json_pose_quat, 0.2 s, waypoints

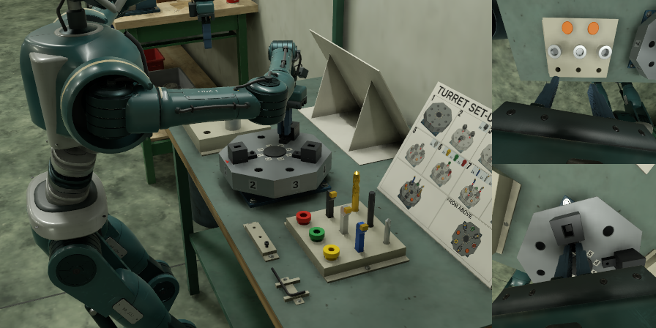R 507 33 118, 0 0 -100, 70 -71 0, 9. L 405 360 282, 0 0 -100, -22 -98 0, 54. Base. Camera -49 -1308 798, 28 84 -47, 94 -34 -4
{"right": {"position": [0.507, 0.033, 0.118], "rotation": [0.001, 0.926, 0.378, 0.002], "gripper": 0.009}, "left": {"position": [0.405, 0.360, 0.282], "rotation": [0.000, 0.994, -0.110, 0.001], "gripper": 0.054}, "base": [0.000, 0.000, 0.000]}

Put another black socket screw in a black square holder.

{"right": {"position": [0.507, 0.033, 0.109], "gripper": 0.000}}
